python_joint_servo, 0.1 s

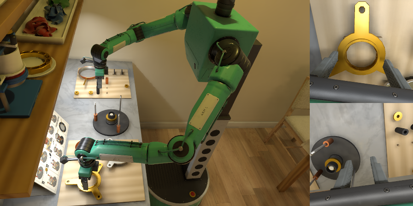R joints 54 28 -67 90 58 -93 55, 602 -124 197, 1 0 -100, 0 -100 0, 36. L joints 41 39 -52 65 56 -77 7, 640 397 60, 0 0 -100, -18 -98 0, 92. Torso joints 901. Base. Camera 562 965 1015, -21 -73 -65, -98 15 14
right.servo_j([0.941, 0.480, -1.167, 1.571, 1.014, -1.629, 0.954])
right.gripper.move(0.036)
left.servo_j([0.707, 0.677, -0.902, 1.139, 0.971, -1.341, 0.127])
left.gripper.move(0.092)
torso.move(0.901)
base.move(0.000, 0.000, 0.000)

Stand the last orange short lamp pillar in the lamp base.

right.servo_j([0.912, 0.578, -1.144, 1.625, 1.032, -1.616, 0.911])
